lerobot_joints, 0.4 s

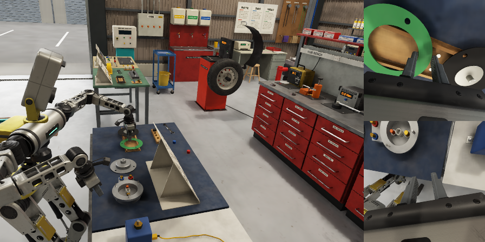R joints 99 73 -86 119 -77 78 -173, 405 -243 176, 20 31 -93, 65 -76 -12, 29. L joints 63 88 -75 99 87 -78 -141, 357 487 24, 0 0 -100, -48 88 0, 30. Torso joints 397. Base. Camera 741 -1073 886, -2 91 -41, 100 5 6
{"right_j1.pos": 99.2, "right_j2.pos": 72.8, "right_j3.pos": -86.1, "right_j4.pos": 118.8, "right_j5.pos": -77.4, "right_j6.pos": 78.4, "right_j7.pos": -172.5, "right_grip.pos": 27, "left_j1.pos": 63.2, "left_j2.pos": 88.4, "left_j3.pos": -75.2, "left_j4.pos": 99.0, "left_j5.pos": 87.2, "left_j6.pos": -78.4, "left_j7.pos": -140.8, "left_grip.pos": 27, "t1.pos": 396.5, "forward.pos": 0.0, "left.pos": 0.0, "turn_left.pos": 0.0}

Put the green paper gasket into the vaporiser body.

{"right_j1.pos": 99.2, "right_j2.pos": 72.8, "right_j3.pos": -86.1, "right_j4.pos": 118.9, "right_j5.pos": -77.4, "right_j6.pos": 78.4, "right_j7.pos": -172.5, "right_grip.pos": 27, "left_j1.pos": 63.2, "left_j2.pos": 88.4, "left_j3.pos": -75.2, "left_j4.pos": 99.0, "left_j5.pos": 87.2, "left_j6.pos": -78.5, "left_j7.pos": -140.8, "left_grip.pos": 19, "t1.pos": 396.5, "forward.pos": -0.2, "left.pos": 0.1, "turn_left.pos": 0.0}
